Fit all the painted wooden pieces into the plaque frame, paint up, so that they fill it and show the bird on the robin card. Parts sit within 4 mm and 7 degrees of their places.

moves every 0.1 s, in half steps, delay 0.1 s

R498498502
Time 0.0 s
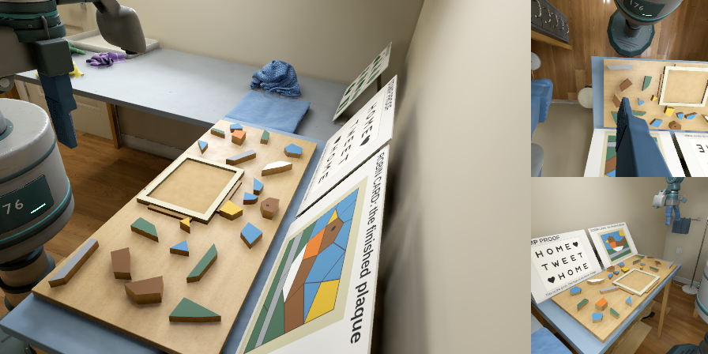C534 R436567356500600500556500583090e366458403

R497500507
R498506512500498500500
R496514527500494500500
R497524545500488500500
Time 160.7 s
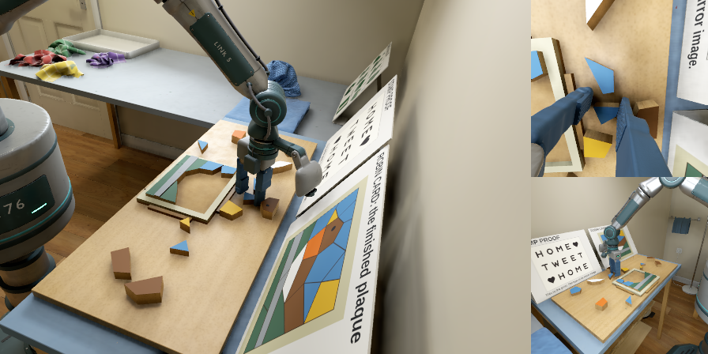C534 R507636415500600500577500436042e437507414

hold
hold
hold
hold
hold
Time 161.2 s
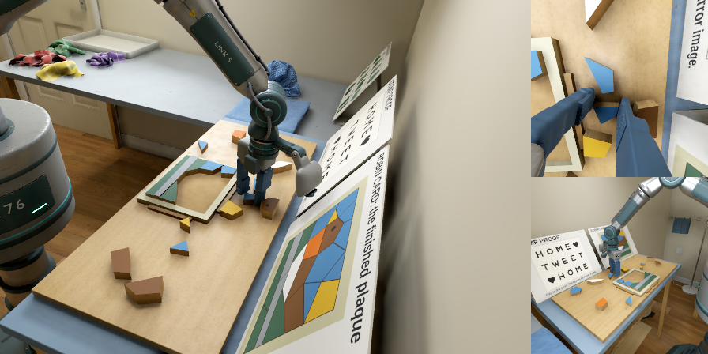C534 R507636414499600500577501436035e437507414

hold
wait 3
R498472500
R500446500
R498436500
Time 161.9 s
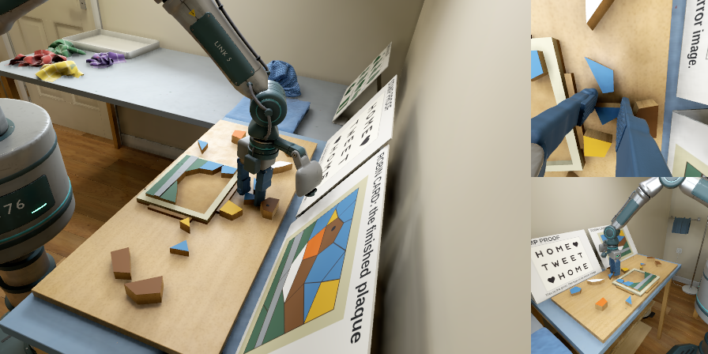C534 R508633415500600500577500436035e435504414

R494448501500498500500
R494470501500492500500
R496488501500486500500
R494498499500478500500
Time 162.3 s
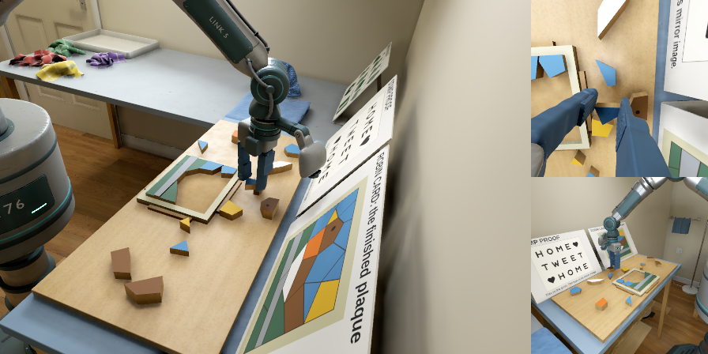C534 R507624415500600500579500439035e432500415

R492498499500470500500
R490498501500460500500
R489498506500450500500
R487496508500440500500
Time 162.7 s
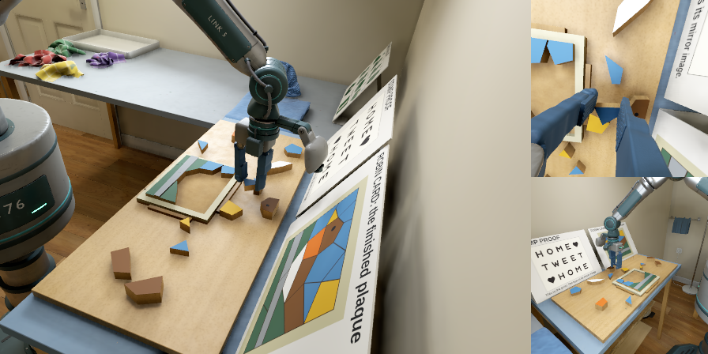C534 R506625415500600500592500460035e432499415

R487496506502434500500
R486496504502426500500
R484498504502422500500
R485496506500418500500
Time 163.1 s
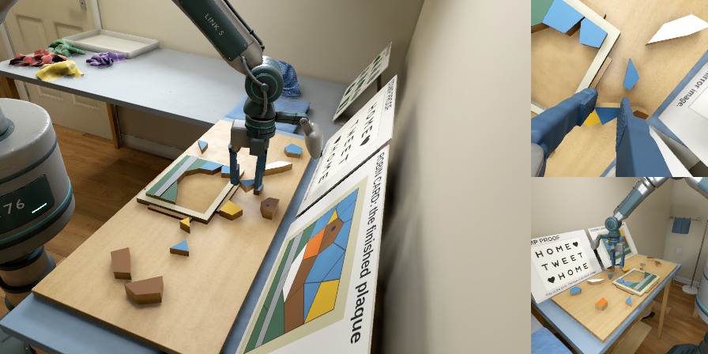C534 R504625416500600500600500510035e431498415

R483496507500418500500
R483496507500416500500
R485498506502416500500
R485498506502416500500
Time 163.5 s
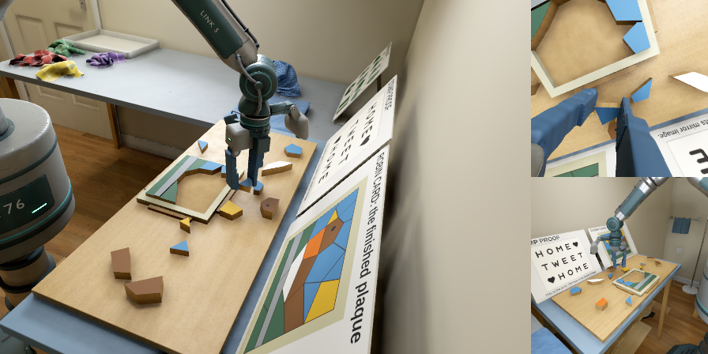C534 R501624418500600500576500565035e430496416

R485498506500416500500
R485496508500416500500
R483496509500418500500
R483496509500418500500
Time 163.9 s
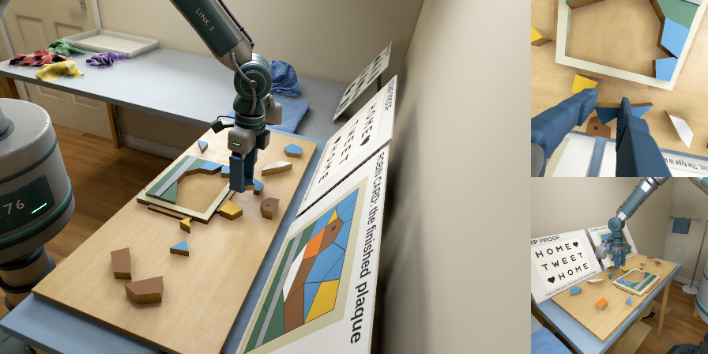C534 R498625420500600500524500597035e428494417

R485496508500416500500
R485496506500416500500
R484496504500416500500
R484498504500416502500
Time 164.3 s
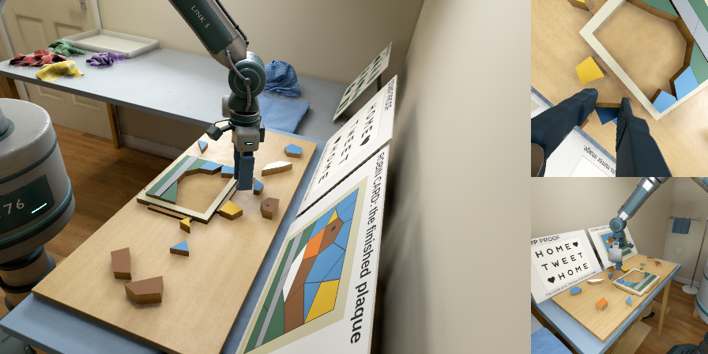C534 R495624421500600500464500593035e427493418

R485498506500416502500
R485498506500416500500
R485496506500416500500
R485496506500416500500
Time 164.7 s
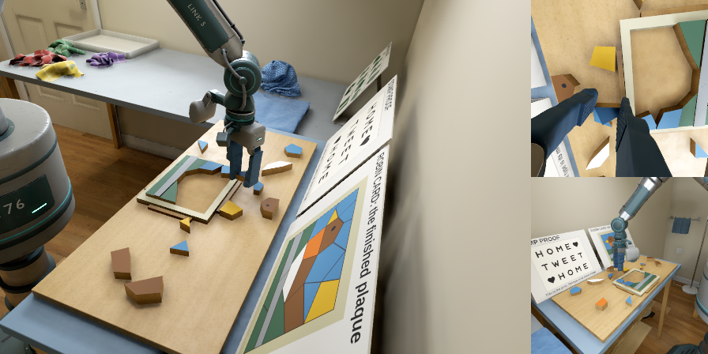C534 R493625422500600500421500561035e426492419

R485496508500416500500
R485496508500416500500
R483496507500418500500
R482498505500420500500
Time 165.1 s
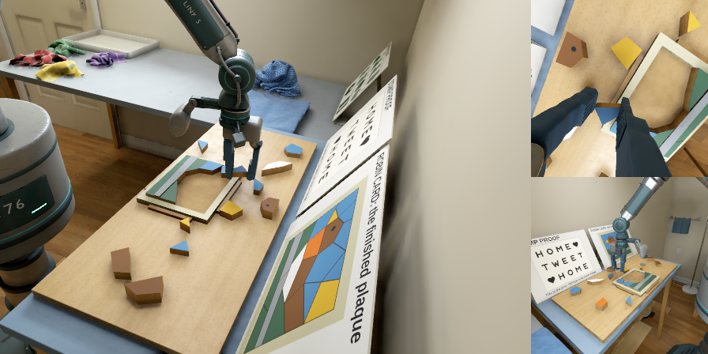C534 R490624424500600500400500496035e424490420

R484498504500422500500
R487498506500428500500
R487496506500436500500
R488496504500444500500
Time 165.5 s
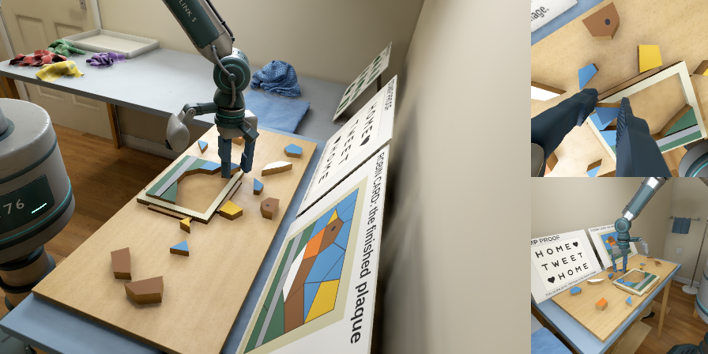C534 R488624425500600500414500449035e424489420

R490496503500454498500
R490498503500464498500
R492498503500474500500
R494504501500482500500
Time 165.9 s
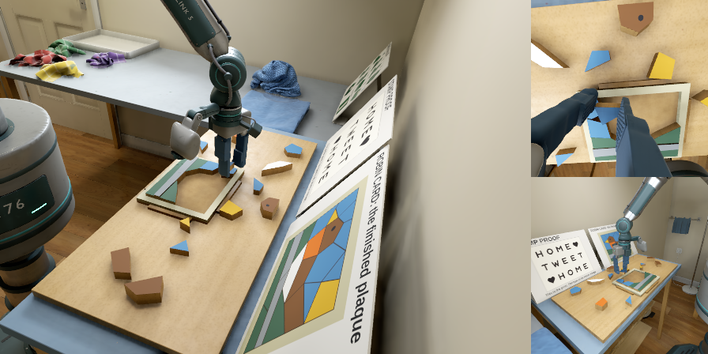C534 R486624426500600500439500421035e423488421

R498510500500490500500
R496518499500496500500
R498522498
R496516499
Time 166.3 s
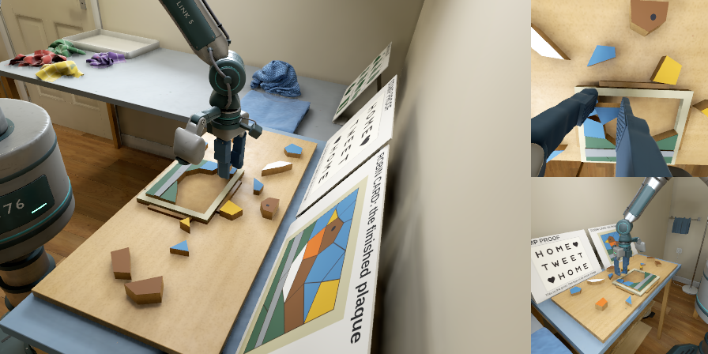C534 R486628426500600500444500417035e425490421

R498506500
R498498500500498498500
hold
R498496500500500500500
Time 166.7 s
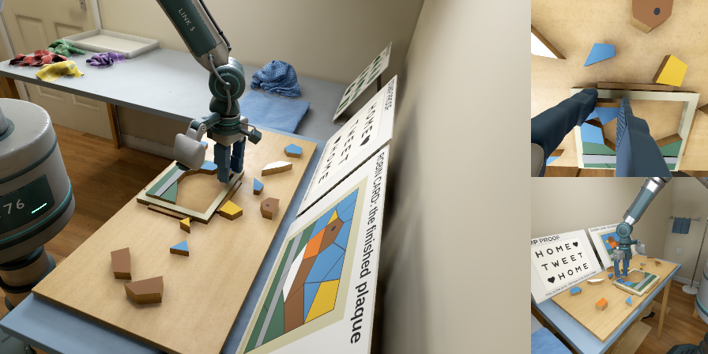C534 R486630426500600500445500417035e425491421

hold
hold
hold
R498498500
R498500500
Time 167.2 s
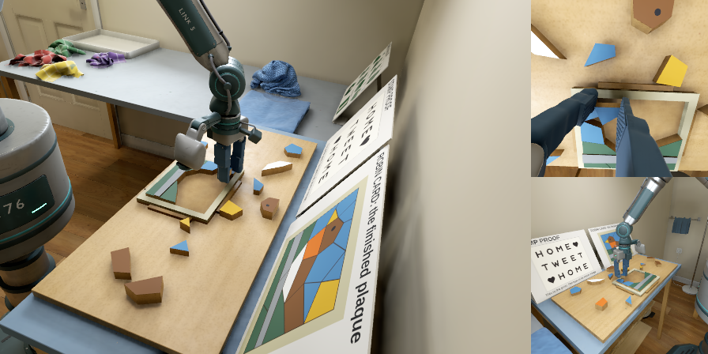C534 R486629427500600500444500417035e425491421

R498502500
R496504501
R496504501
R496504501
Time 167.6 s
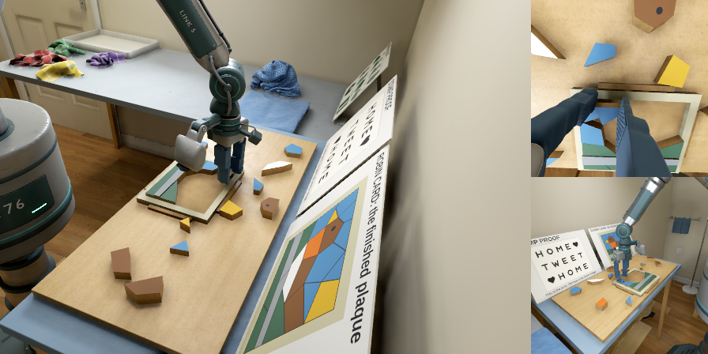C534 R486631427500600500444500417035e426492421

R498502500
hold
hold
R498496500
R500496502
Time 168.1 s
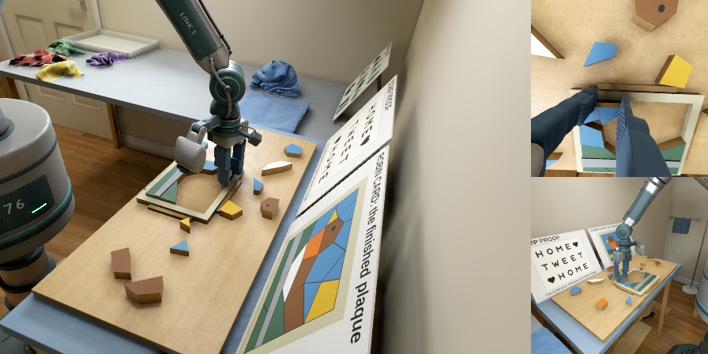C534 R486631427500600500444500417035e426492421

R500498502
R500500502
R502500502
hold
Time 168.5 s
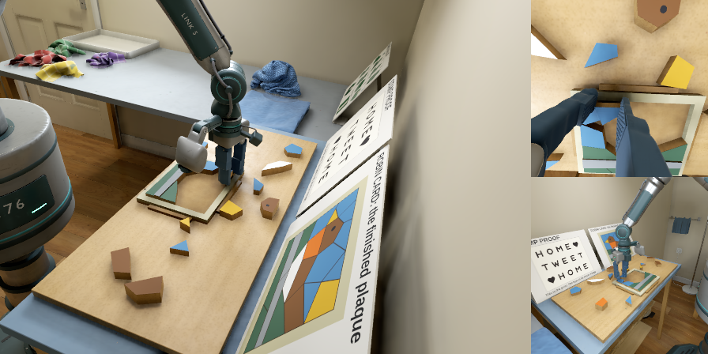C534 R487632427500600500444500417035e427493422

hold
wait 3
R496496499
R494496499
hold
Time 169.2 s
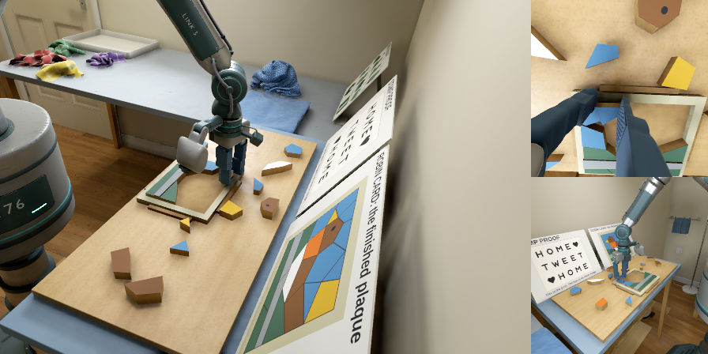C534 R487632427500600500444500417035e427493422

R496498501500500500505
hold
hold
hold
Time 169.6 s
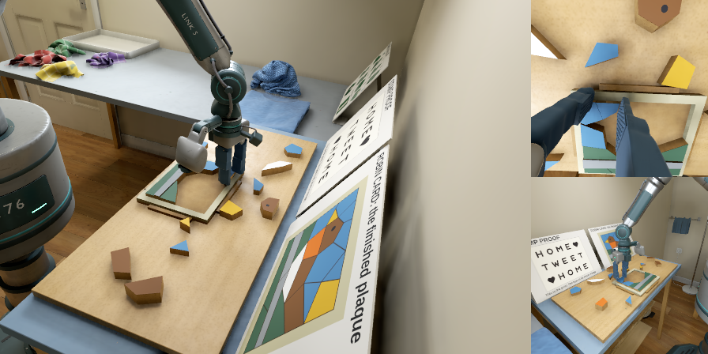C534 R486632427500600500444500417040e427493422

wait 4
R500498500
hold
R500498502
hold
hold
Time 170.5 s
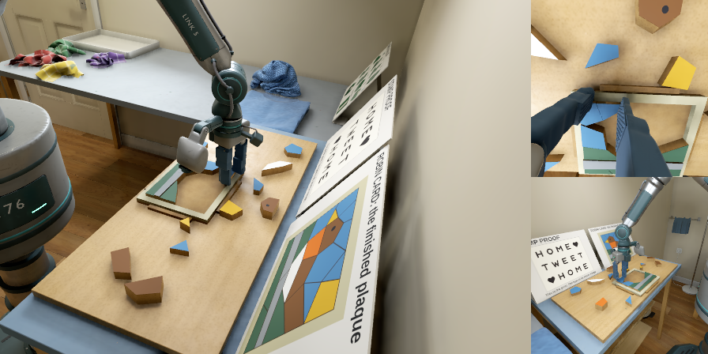C534 R487632428500600500444500417040e427493422

hold
R498496498
hold
R495494497
R495490497
R498482498
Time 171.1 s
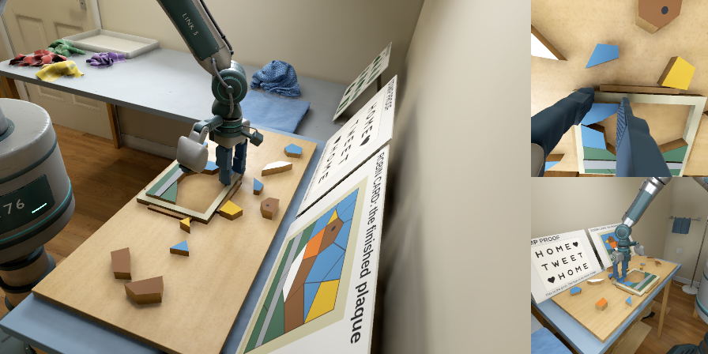C534 R487631427500600500444500417040e426493422

R498478498
R498476498
R498478498
R498484500
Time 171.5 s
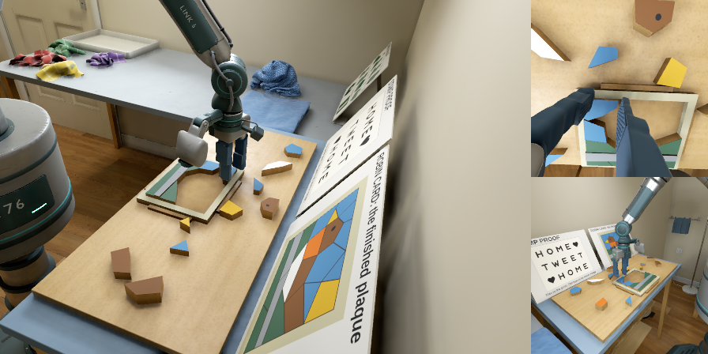C534 R487627427500600500444500417040e425491421

R498492500
hold
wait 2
R498486500500502500494
R498478500
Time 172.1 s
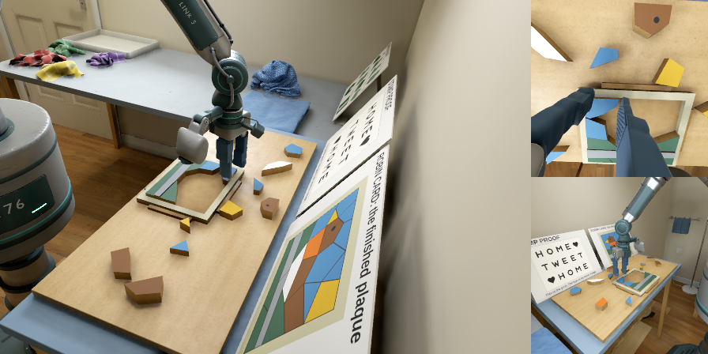C534 R487626427500600500444500417040e424490421

R498478500500506500500
R498488500500510500500
R502492500500516500500
R502494500500522500500
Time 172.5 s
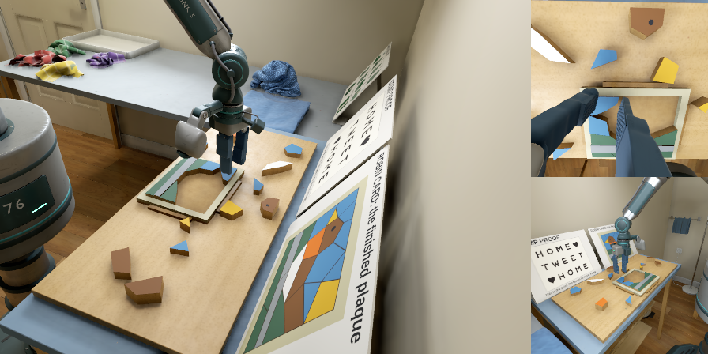C534 R487623427500600500440500420034e423488421

R504496499500530500500
R504496499500538500500
R506496499500546500500
R508496499500554500500
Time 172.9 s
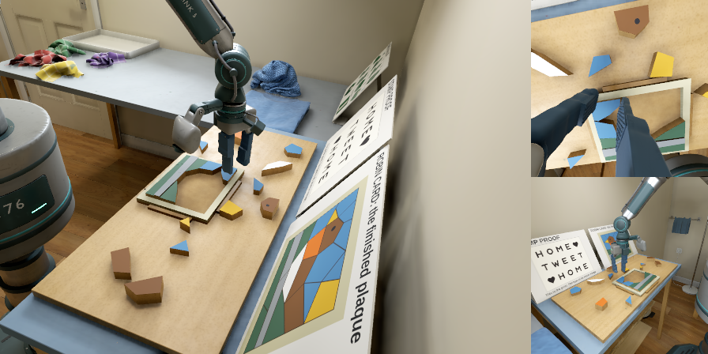C534 R489623427500600500422500437034e423489421

R512498500500560500500
R512500500500564498500
R510498499500566498500
R510496499500568500500
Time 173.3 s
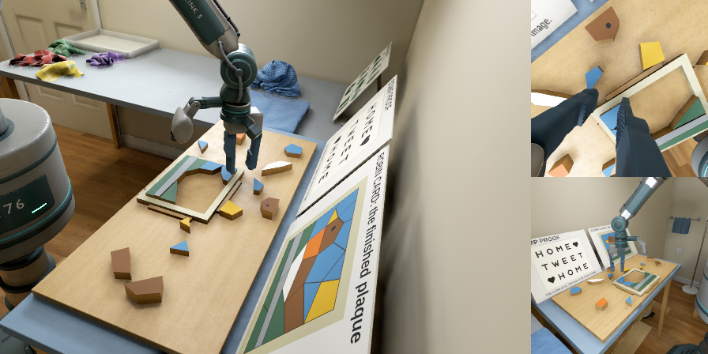C534 R491623427500600500403500477034e425490421

R512496500502570500500
R512498500502570500500
R512498500500570500500
R512498500500570500500
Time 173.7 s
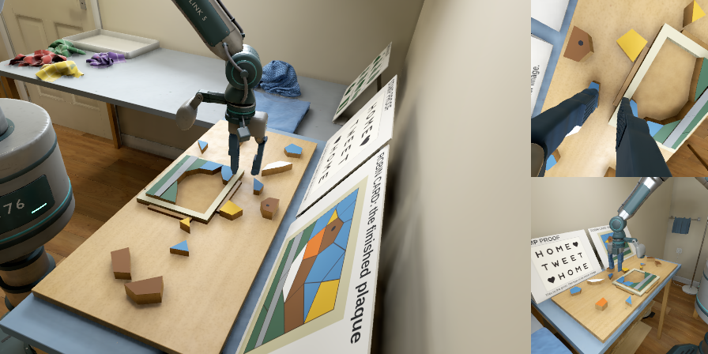C534 R494623427500600500404500528034e426492421

R510498500500568498500
R512498498500568498500
R512498500500570500500
R512498500500570500500
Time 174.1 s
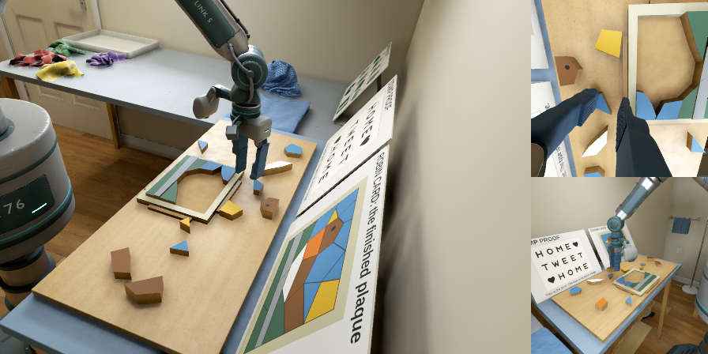C534 R497623427500600500430500571034e428494421

R512496500500570498500
R512496498500568498500
R512496498502568500500
R512498498502570500500
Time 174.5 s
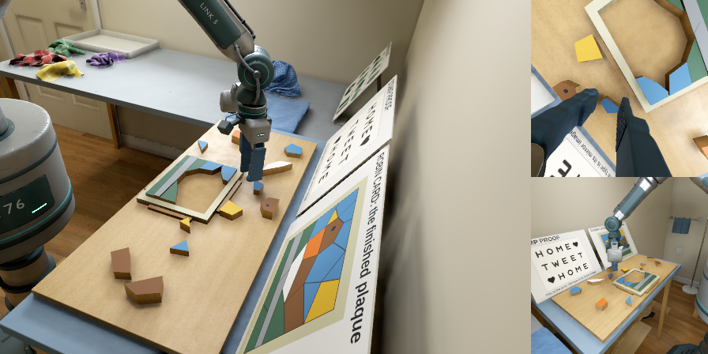C534 R501623427500600500473500596034e429496421

R510498500500570500500
R512498502500568498500
R512496502500568498500
R510496500500570498500
